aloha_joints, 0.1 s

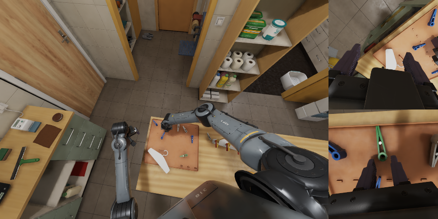R joints 46 17 -108 53 -36 -27 -25, 430 -183 42, 16 -10 -98, -51 -86 0, 33. L joints 8 -3 -19 92 -1 -100 21, 453 96 266, 0 0 -100, 0 -100 0, 94. Torso joints 772. Base. Camera 211 -30 1042, 35 -21 -91, -51 -86 0
[0.132, -0.051, -0.338, 1.602, -0.026, -1.744, 0.367, 1.00, 0.803, 0.295, -1.884, 0.928, -0.623, -0.467, -0.443, 0.35, 0.772, 0.000, 0.000, 0.000]

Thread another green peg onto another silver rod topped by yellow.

[0.132, -0.051, -0.338, 1.602, -0.026, -1.743, 0.367, 1.00, 0.777, 0.253, -1.887, 0.829, -0.594, -0.426, -0.470, 0.35, 0.772, 0.000, 0.000, 0.000]
